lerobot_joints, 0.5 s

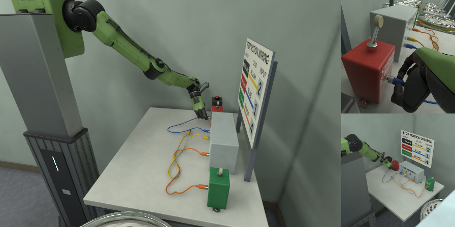R joints 20 40 35 -89 157, 271 -653 898, -2 -42 -91, -100 -8 6, 1, tips 17 35 105, 20 57 107, 6 45 62, -10 44 55. Torso joints 886. Base. Camera -676 -713 1406, 86 25 -45, 26 -96 -2
{"j1.pos": 19.6, "j2.pos": 40.4, "j3.pos": 34.9, "j4.pos": -89.1, "j5.pos": 157.0, "grip.pos": 1, "thumb_x.pos": 17.3, "thumb_y.pos": 34.8, "thumb_z.pos": 105.4, "index_x.pos": 19.8, "index_y.pos": 57.0, "index_z.pos": 107.3, "middle_x.pos": 6.4, "middle_y.pos": 45.1, "middle_z.pos": 62.2, "ring_x.pos": -9.9, "ring_y.pos": 43.6, "ring_z.pos": 55.3, "t1.pos": 886.4, "forward.pos": 0.0, "left.pos": 0.0, "turn_left.pos": 0.0}

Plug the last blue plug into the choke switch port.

{"j1.pos": 21.5, "j2.pos": 40.7, "j3.pos": 31.5, "j4.pos": -86.5, "j5.pos": 156.2, "grip.pos": 0, "thumb_x.pos": 19.1, "thumb_y.pos": 43.1, "thumb_z.pos": 101.5, "index_x.pos": 20.5, "index_y.pos": 48.5, "index_z.pos": 102.9, "middle_x.pos": 6.3, "middle_y.pos": 45.1, "middle_z.pos": 62.1, "ring_x.pos": -9.9, "ring_y.pos": 43.1, "ring_z.pos": 55.6, "t1.pos": 886.4, "forward.pos": 0.0, "left.pos": 0.0, "turn_left.pos": 0.0}
